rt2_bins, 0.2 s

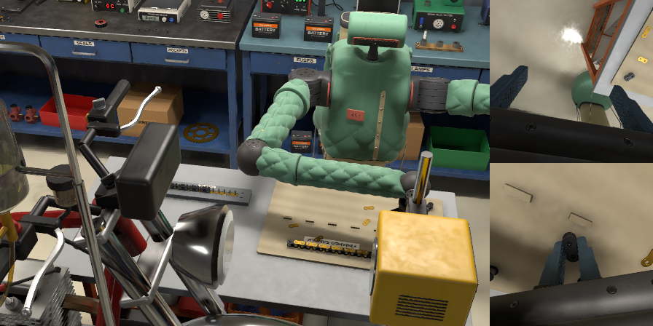R 748 99 24, 0 0 -100, -52 85 0, 17. L 647 427 279, 0 0 -100, 0 -100 0, 110. Base. Camera 2142 -201 1342, -79 -11 -60, -12 99 -1

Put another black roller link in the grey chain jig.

0 128 128 141 129 128 129 254 128 128 128 128 128 128 0 128 128 128
